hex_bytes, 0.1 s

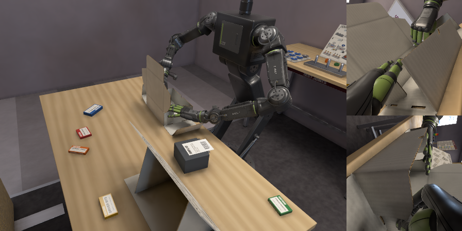R -90 679 1277, -62 72 -32, 45 -2 -89, 0, tips 16 41 124, 22 53 126, 5 53 125, -12 52 121, -28 50 109. L 50 723 1088, -54 81 24, 74 59 -32, 28, tips 53 -105 73, 27 -143 97, 4 -154 102, -18 -145 97, -34 -105 101. Base. Camera 729, 2 53 85, 100 -3 0

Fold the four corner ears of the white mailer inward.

8007F9802800800800FEC8008008008008008008008008008008008008008008008137FF7F5808837830AC9800800800800800800800800800800800800800800800800800800
